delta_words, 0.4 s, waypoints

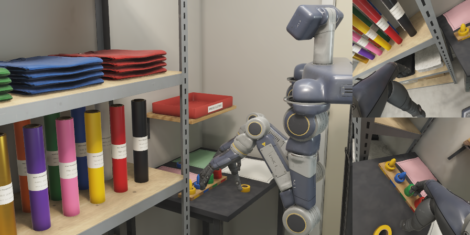R 212 632 1793, 0 100 0, -97 0 26, 72, tips 15 3 125, 24 90 125, 7 90 125, -10 40 66, -22 39 60. L 140 544 1357, 0 100 0, 97 0 -26, 96, tips 15 12 123, 21 -106 124, 4 -106 125, -13 -107 122, -28 -104 102. Base. Camera 1490, 0 22 97, 100 2 0

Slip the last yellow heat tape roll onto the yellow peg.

R right 69 down 47 near 30 tipaway 0 open 1t500500500i500499500m500499500r500500500l500500500 L right 0
